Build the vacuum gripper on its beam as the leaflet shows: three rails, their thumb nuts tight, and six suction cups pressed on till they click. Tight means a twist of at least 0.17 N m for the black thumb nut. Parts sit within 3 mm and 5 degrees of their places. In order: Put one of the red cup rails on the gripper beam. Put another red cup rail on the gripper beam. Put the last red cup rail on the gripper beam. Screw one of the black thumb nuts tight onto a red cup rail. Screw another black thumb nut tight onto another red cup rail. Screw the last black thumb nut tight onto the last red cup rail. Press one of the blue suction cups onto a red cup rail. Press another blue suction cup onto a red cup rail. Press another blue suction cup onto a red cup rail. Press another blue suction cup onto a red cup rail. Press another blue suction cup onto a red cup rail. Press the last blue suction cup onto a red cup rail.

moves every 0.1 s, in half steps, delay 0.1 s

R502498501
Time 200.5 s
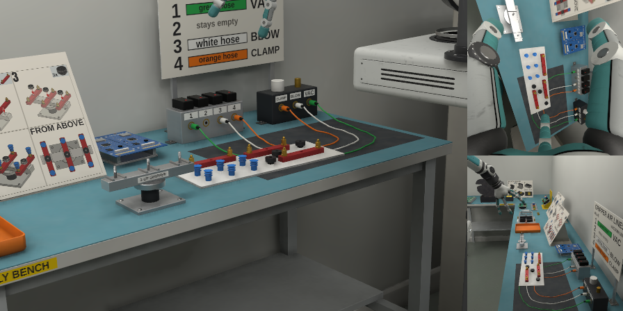C516 R500533633451584523538496593158t500410647i585472647m553573647r447573647l415472647e622436613

Ri502499499l498499499
Ri510497495l490497495
Ri519494489l481494489
Ri518494489l482494489
Ri516495489l484495489
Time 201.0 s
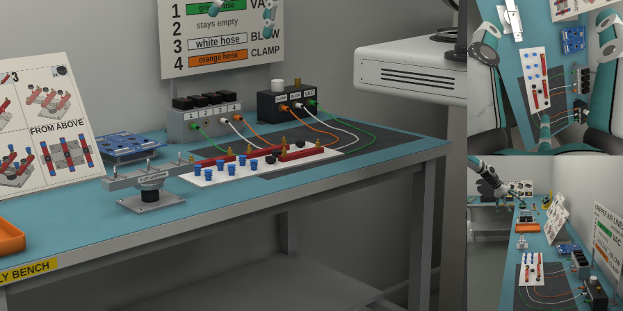C516 R500533633451584523538496593158t500410647i598468640m553573647r447573647l402468640e622436613

Ri511496491l489496491
Ri507498494l493498494
hold
hold
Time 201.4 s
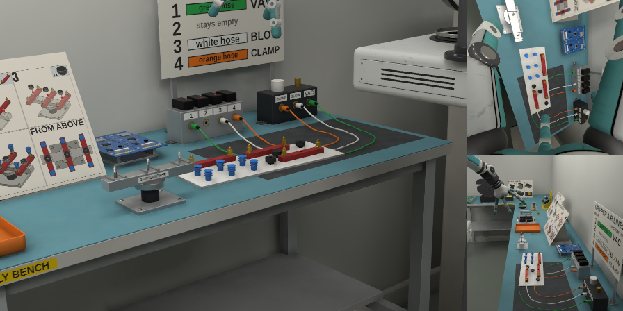C516 R500533633451584523538496593158t500410647i612464630m553573647r447573647l388464630e622436613

R507508509501500498500t500504500m498497500r502497500
R514524520500502494500t500507500m496494500r504494500
R523542536503498486500t500510500m494492500r506492500
R532560552508488477500t500510500m494492500r506492500
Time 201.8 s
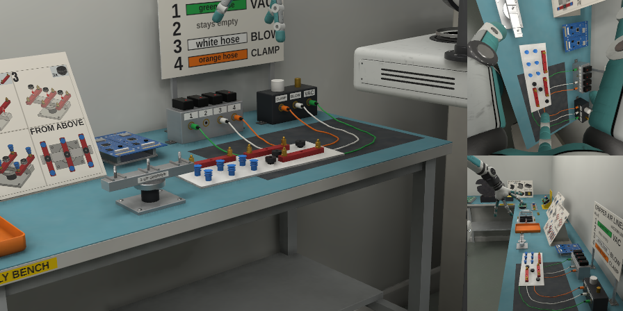C516 R502537636454586524538495592152t500416647i612464629m549568647r451568647l388464629e621436613

R540574566510478472500t500508500m494492500r506492500
R547582575510468467500t500506500m494492500r506492500
R550582578510462467500t500505500m494491500r506491500
R550582578507462469500t500506500m494491500r506491500
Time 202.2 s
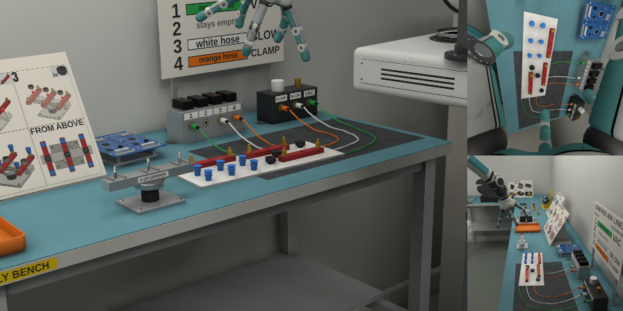C516 R511555650470593522516482597128t500426647i612464629m542558647r458558647l388464629e610435614

R550582578502462471500t500507500m494491500r506491500
R550584578500460472500t500508500m493491500r507491500
R550586578498460476500t500508500m493491500r507491500
R549588576495460479500t500508500m493491500r507491500
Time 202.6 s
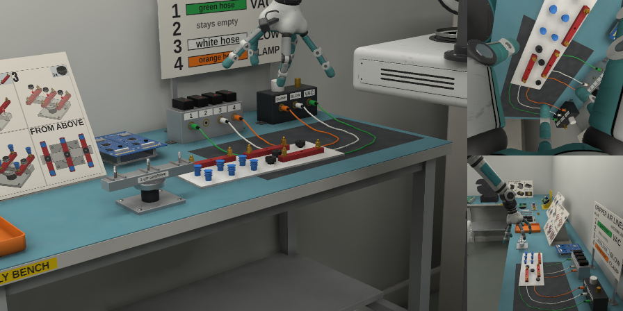C516 R522574667485598516482481597104t500435647i612464629m534547647r466547647l388464629e594437622

R546590572494458481500t500508500m493491500r507491500
R543594569491456484500t500508500m493491500r507491500
R538594559490460486500t500508500m493491500r507490500
R532590546492470488500t500509500m493490500r507490500
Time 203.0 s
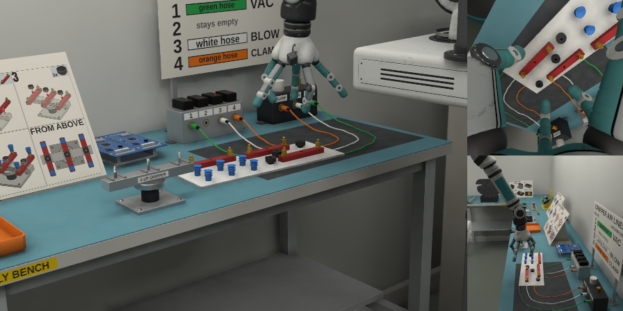C516 R532595683495600505450493586079t500446647i612464629m526536647r474536647l388464629e579445640

R522574532494482493500t500510500m493490500r507490500
R515552518495492496500t500511499m493490499r507491499
R510530508t500511499m496495499r504495499
R506510502t500511500m497495500r503495500
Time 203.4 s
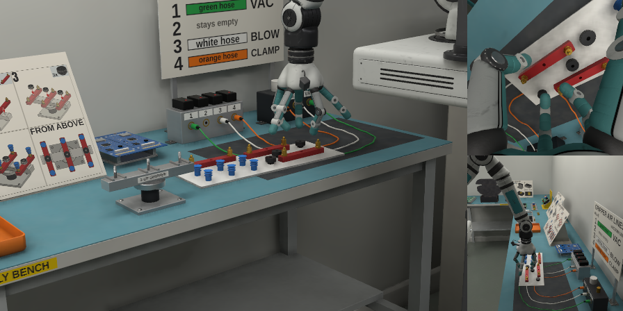C516 R536610689500600500440500580052t500458647i612464629m518525647r482525647l388464629e570456655

Rt500511500m498496500r502496500
Rt500511500m498497500r502497500
Rt500504498i499500501m497496498r503496498l501500501
Rt500513494i496501504m491488494r509488494l504501504
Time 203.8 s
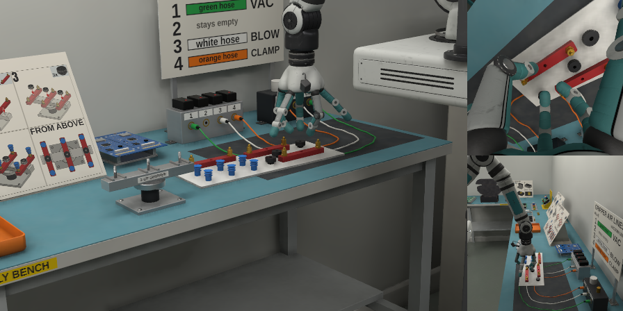C516 R537611689500600500440500580036t500472646i612464629m515521647r485521647l388464629e569457656

Rt500502500i501500500m500500501r500500501l499500500
R504496500t500503499i499500500m498498499r502498499l501500500
Rt500511495i498501502m495493495r505493495l502501502
Rt500498502i503499497m503504501r497504501l497499497
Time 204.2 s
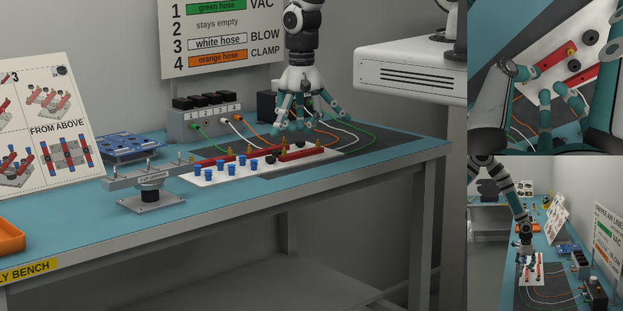C516 R537610689499600500440500580024t500478644i610464632m511516645r489516645l390464632e569457656

Ri504499496l496499496
hold
R502504501i503499497l497499497
R502520501m501501501r499501501
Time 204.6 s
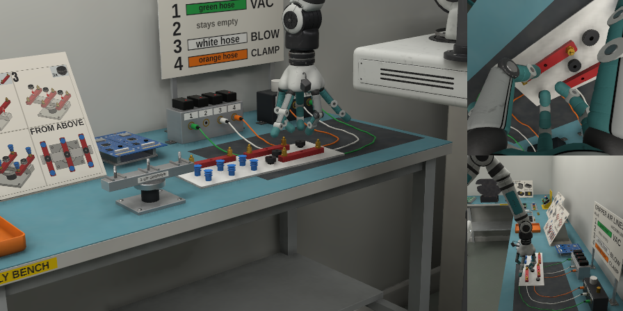C516 R537610689499600500440500580032t500475646i610464632m514519646r486519646l390464632e569457656

R503538499499500497500
R501546498
R501546498
R503538499
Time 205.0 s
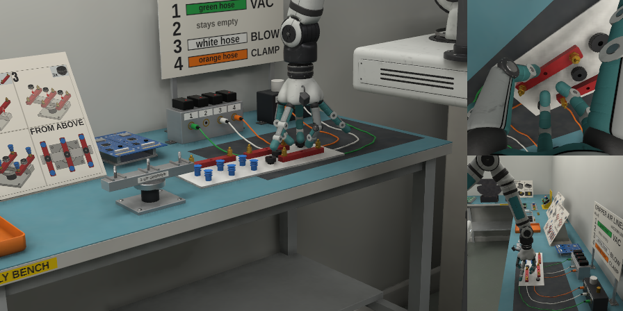C516 R537619689501600499440501580034t500475646i611464631m515520647r485520647l389464631e565462659

R504526500
R504512500
hold
hold
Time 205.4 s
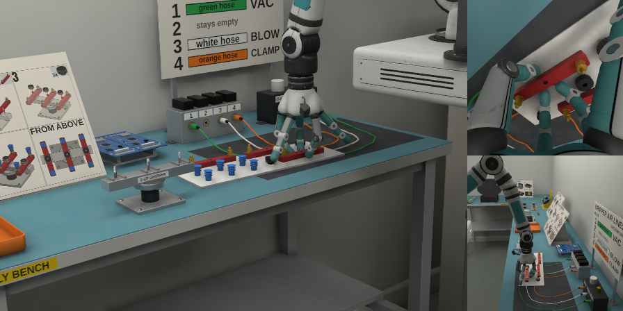C516 R537624689501600500440501580033t500475646i611464630m515520646r485520646l388464630e563467662

Rt500502500i501499499m499499500r501499500l499499499
Rt500505500m497497500r503496500
hold
Rt500505500i501500499m497496500r503496500l499500499
Rt500505500m497496500r504496500
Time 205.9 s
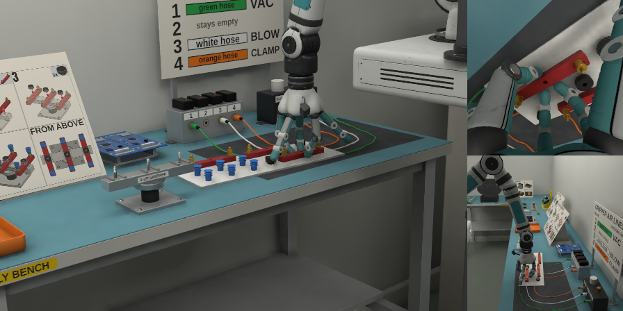C516 R537624689501600500440501580026t500480646i612463630m513518647r487517647l388463630e563467662

Rt500503500m497496500r504496500
Rt500499500m497496500r504495499
Rm500500499r504494499
Rt500502499m499498499r502498499
Rt500512495i500500499m495493496r505493496l500500499
Rt500519490i497501502m491487492r509488491l503501502
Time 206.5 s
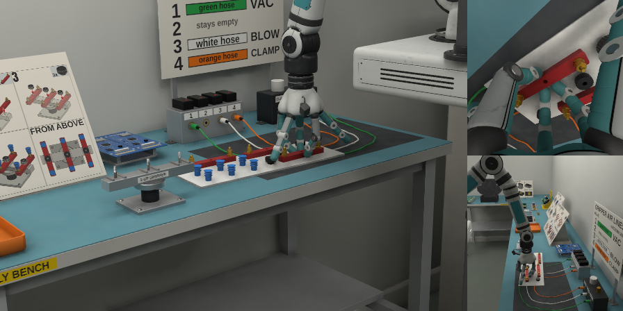C516 R537624689501600500440500580021t500480647i611464631m510515647r490514648l389464631e563466662

Rt500522486i495502504m489483488r511483488l505502504
Rt500521487i495502504l505502504
Ri497501502r508484490l503501502
Ri499500501m492483490r507484490l501500501
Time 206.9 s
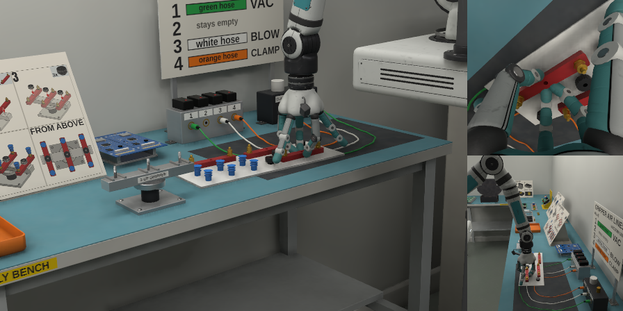C516 R537624689501600500440501580016t500484646i602467638m508514646r492514646l398467638e563467662

hold
Ri501500499m493483489r507483490l499500499
R502494501
R502482501
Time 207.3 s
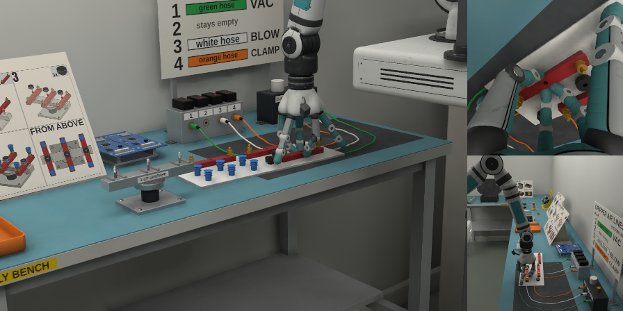C516 R537624689501600500440501580015t500484646i599468641m508513646r492514646l401468641e563467662

R501466498
R498444495m494482489r506484490
R489426490500496500500
R467422469500488500500
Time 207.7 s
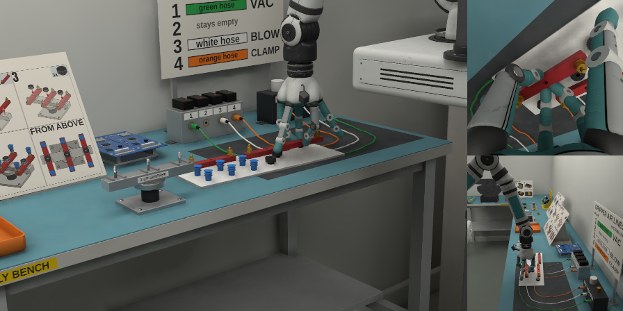C516 R536615688501600500440501580015t500483646i595469643m508513646r492513646l405469643e566461659

R443428447500476500500r505484491
R423440431500462500500
R413452423500454500500
R408464419500450500500m495482489r504483491
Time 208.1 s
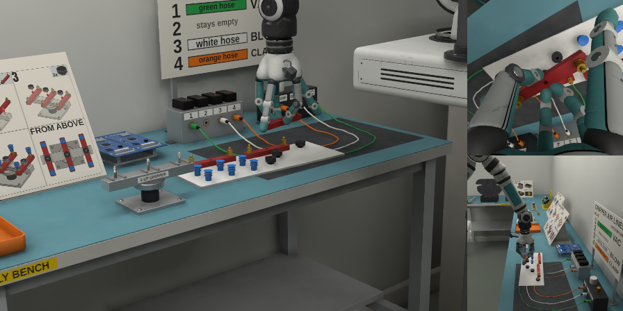C516 R522600676501600501423500564015t500483646i595469643m508513646r492513646l405469643e567453645

R407472417498448499500
R406478414498448499500
R406482414498450499500
R406486414498450499500m496481489r504484491
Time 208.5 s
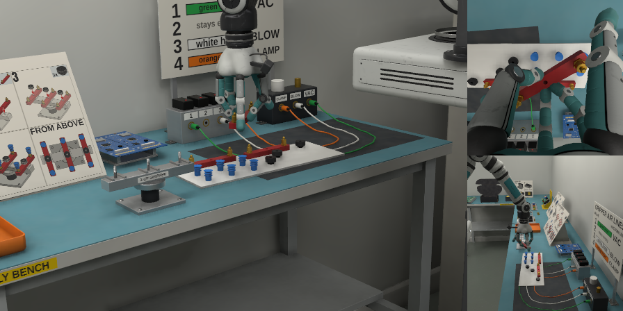C516 R500595657502600501405502530015t500483646i595469643m508513645r492513646l405469643e561453634

R406490414500448500500
R406494414500448500500
R406496414498448499500r503483491
R406498414498450499500
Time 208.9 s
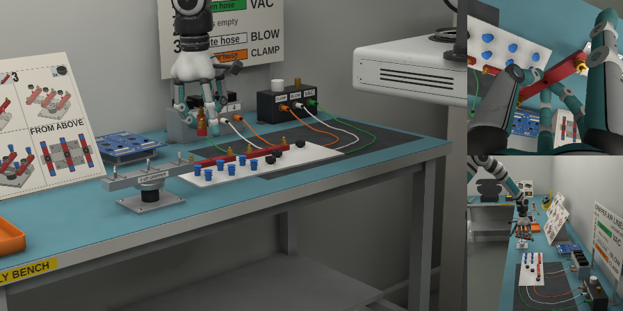C516 R478593638503600502401503490015t500483647i595469643m508512645r492513646l405469643e551459625

R407500412498450499500
R407504412498450499500t500522486m497481490r502484492
R408508415498452499500
R415512424498464499500
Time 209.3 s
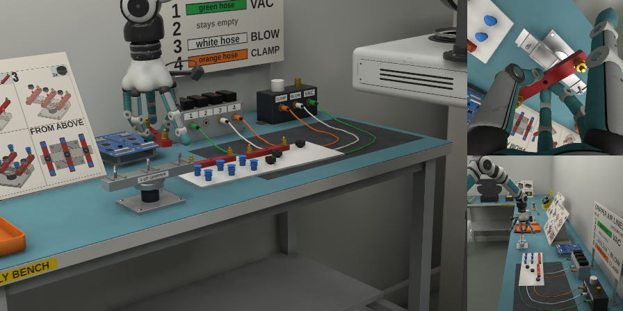C516 R456594619504600503412505453015t500483647i595469643m508512646r492513646l405469643e539470617

R427514433499476502500
R448514451499486502500
R469512469
R486504486r501484493
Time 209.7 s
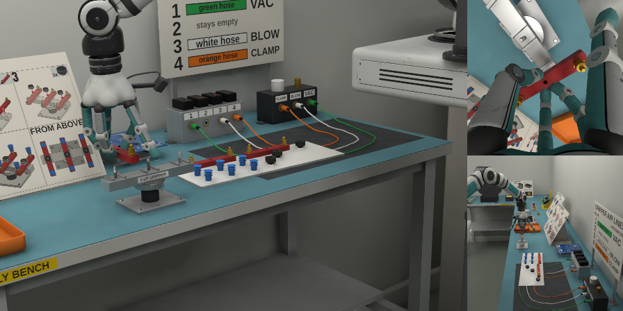C516 R441598606504600503421505439015t500483647i595469643m508512646r492513646l405469643e530486610

hold
hold
R504498501499500502500
hold
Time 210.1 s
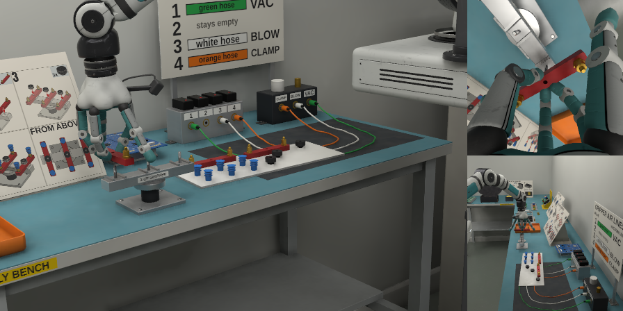C516 R440598605504600503421504439015t500483647i595469643m508512646r492513646l405469643e529488609

Rm498480489r500484492
R504498500
R507508498
R508516496501500503500
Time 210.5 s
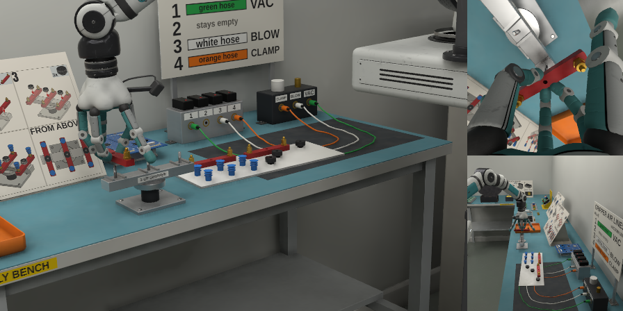C516 R440599604503600502421504439015t500482647i595469643m509512646r492512646l405469643e529488609

R505516498r499484493
R504514500
R504516501
R504518501
